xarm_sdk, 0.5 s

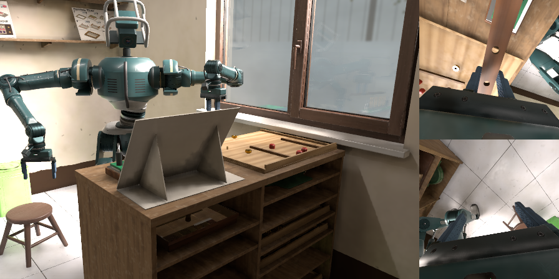R 281 -380 684, 0 0 -100, 0 -100 0, 110. L 326 390 963, 0 1 -100, -73 -68 0, 33. Base. Camera 1866 144 1244, -96 14 -25, 15 99 2
right.set_servo_cartesian([281.1, -380.3, 683.5, 180.0, 0.0, 0.0])
right.set_gripper_position(850)
left.set_servo_cartesian([325.8, 389.5, 963.4, -179.8, 0.4, -47.2])
left.set_gripper_position(256)
base.move(0.0, 0.0, 0.0)

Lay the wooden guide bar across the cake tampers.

right.set_servo_cartesian([281.1, -380.4, 683.5, 180.0, 0.0, 0.0])
left.set_servo_cartesian([382.1, 305.5, 963.4, -179.7, -0.3, -53.3])
left.set_gripper_position(185)
